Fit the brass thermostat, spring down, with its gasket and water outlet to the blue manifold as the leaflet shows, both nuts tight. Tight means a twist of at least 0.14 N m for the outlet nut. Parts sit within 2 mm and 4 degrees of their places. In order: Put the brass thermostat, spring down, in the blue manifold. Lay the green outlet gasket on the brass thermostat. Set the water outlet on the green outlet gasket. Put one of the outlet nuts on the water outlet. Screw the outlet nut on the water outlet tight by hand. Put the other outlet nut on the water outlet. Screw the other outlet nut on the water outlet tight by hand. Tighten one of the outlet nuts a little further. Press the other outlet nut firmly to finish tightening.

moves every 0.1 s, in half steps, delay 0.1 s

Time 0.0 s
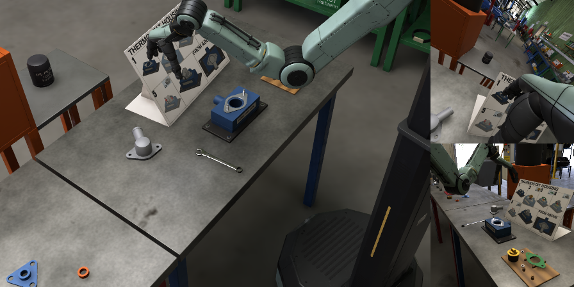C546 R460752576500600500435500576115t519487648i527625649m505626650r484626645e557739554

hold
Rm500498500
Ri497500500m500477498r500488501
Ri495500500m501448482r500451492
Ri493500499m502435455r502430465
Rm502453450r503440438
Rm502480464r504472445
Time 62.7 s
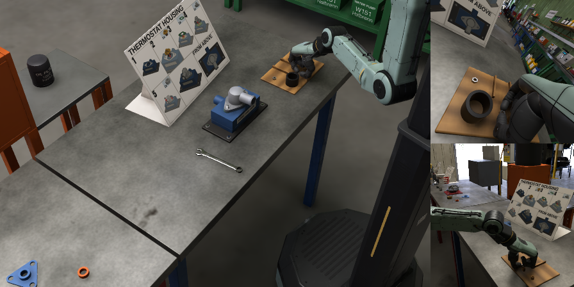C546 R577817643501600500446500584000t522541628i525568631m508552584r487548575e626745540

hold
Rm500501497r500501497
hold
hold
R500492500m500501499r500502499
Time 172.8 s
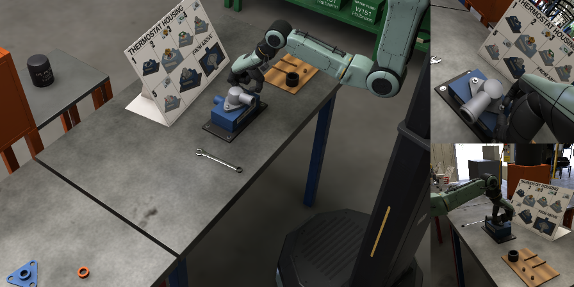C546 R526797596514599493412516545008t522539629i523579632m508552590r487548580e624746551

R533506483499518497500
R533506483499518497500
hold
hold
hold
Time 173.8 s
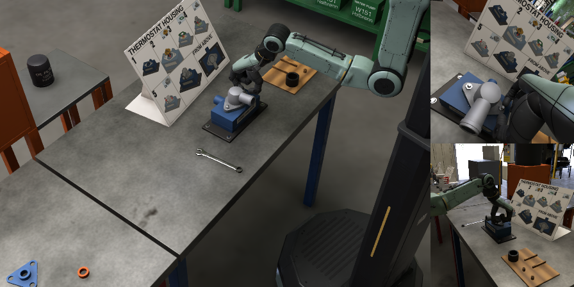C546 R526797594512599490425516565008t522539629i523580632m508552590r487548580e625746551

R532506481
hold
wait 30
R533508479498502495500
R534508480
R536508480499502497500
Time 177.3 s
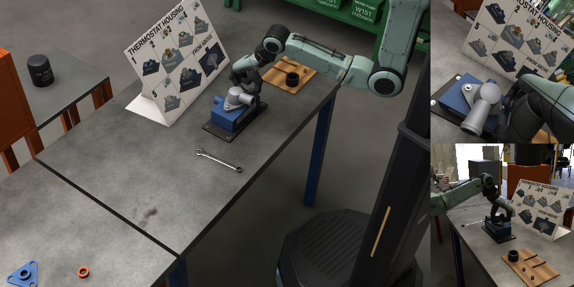C546 R526797594512599489427516566009t522539629i523581632m508552590r487548580e624746551

hold
R538510481
hold
hold
hold
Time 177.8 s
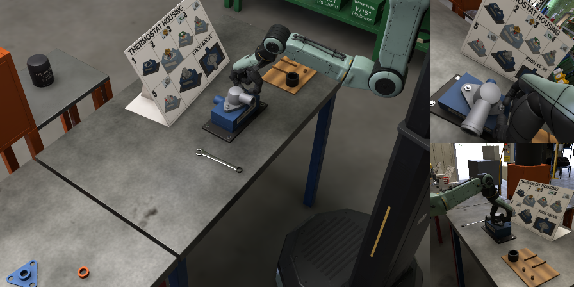C546 R526797594511599489427515567009t522539629i523581632m508552590r487548580e625746551

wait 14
R530510484
R522510488
R517508490
R513506490499498497500
R505504493499494497500
R500500496499494497500
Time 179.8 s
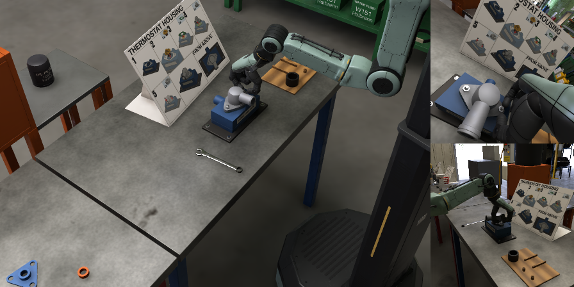C546 R525798595512599489427516567006t522539629i524576630m508552590r487548580e623746552

R498496495500494500500i505479486
R498494495
R501490492i503488492
R499484497i497512510
R497482501500498500500i496519514
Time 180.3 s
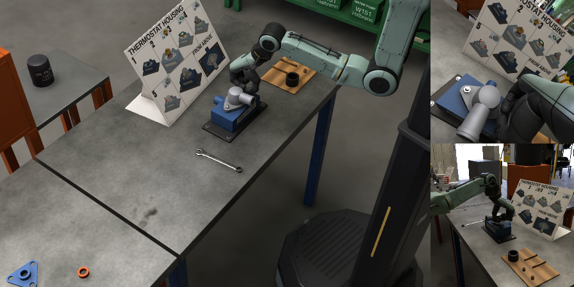C546 R524796595513599489425517564000t522539629i528554617m508552590r487548580e620746553

R497482501i496518512
R499488502
hold
hold
hold
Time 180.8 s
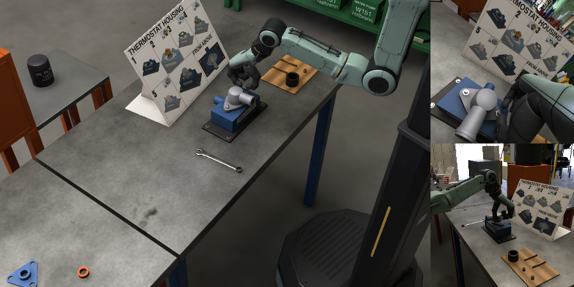C546 R524793596513599489424517563005t522539629i524574631m508552590r487548580e620746553

R500500500
hold
hold
R502498501
hold
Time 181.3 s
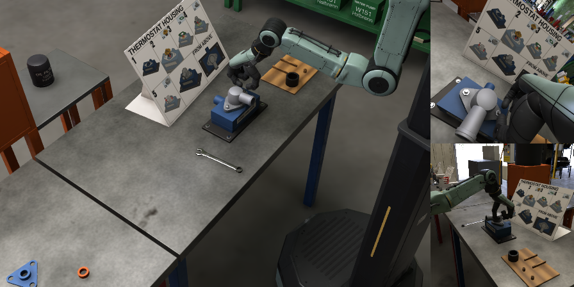C546 R524793596513599489424517563005t522539629i524574631m508552590r487548580e620746553

R500498500
hold
hold
R500486500
R500468500
R497454497504498502500
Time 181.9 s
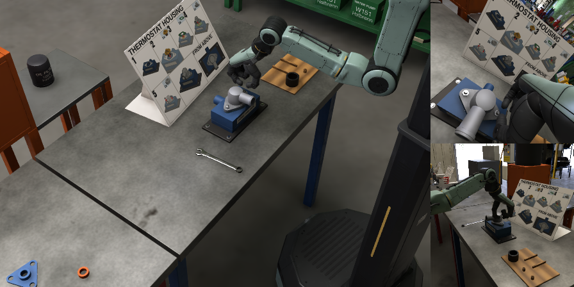C546 R524791596513599489424517563005t522539629i524574631m508552590r487548580e619746553

R493450491508494501500
R486462481516488502500
R481476473524480505500
R479490467526478504500
R477498467528478505500
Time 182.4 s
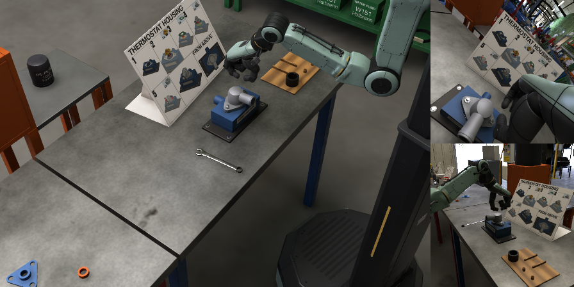C546 R520781592510599506417505556005t522539629i524574631m508552590r487548580e620746552

R479502467527478507500
R479502467527478507500
R477504467527478507500
R478506465526478506500
R480506466526480506500
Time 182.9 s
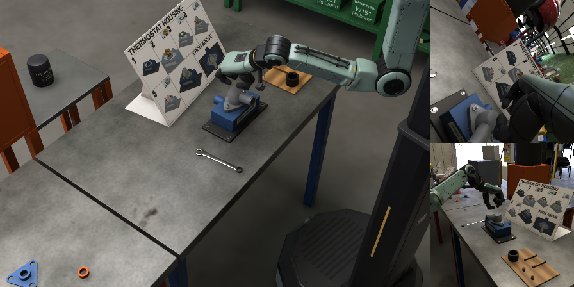C546 R513781584501594534407488536005t522539629i524574631m508552590r487548580e626746552

R481510468526480506500
R483524473517484505500
R484536481507492503500
R489544491
R496546500
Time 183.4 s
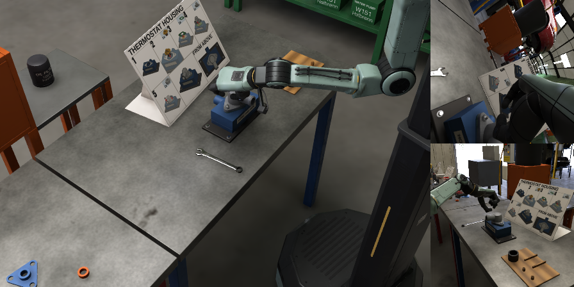C546 R508788577492587549404480521005t522539629i524574631m508552590r487548580e628746553

R498536504
R501522503
R504510502
R502504501
hold
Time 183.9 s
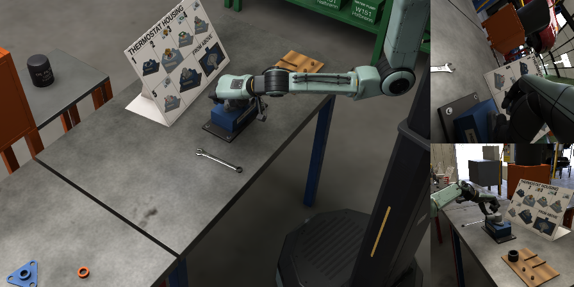C546 R508794578492587548404480521005t522539629i524574631m508552590r487548580e628746552

hold
R502506501
R505514504502500501500
R503514503
R497508501
R491502501
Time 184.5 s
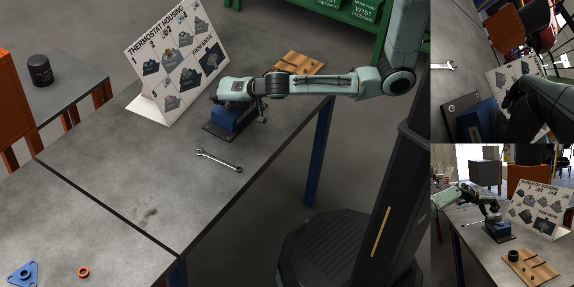C546 R508797578492587549404479521005t522539629i524574631m508552590r487548580e629746552

R486502503
R486502503
R484498502
R480500502499498502500
R475500503t501505498
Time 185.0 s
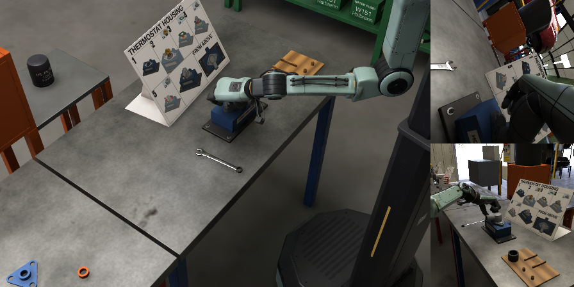C546 R506797578492587549404480520009t522535631i524574631m508552590r487548580e626746552

R471502503t501506497
R469502502t502508496
R469502502499502502500t503511495
R468504504t504513493
Rt504516492
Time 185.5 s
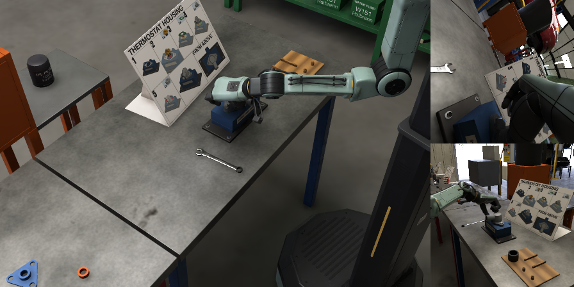C546 R505796578493587548404480521014t520530633i524574631m508552590r487548580e624746552

Rt505518491
Rt505519490
R471502503t506521489
Rt506521490
R467500502
R464500503t507521491
R462500502
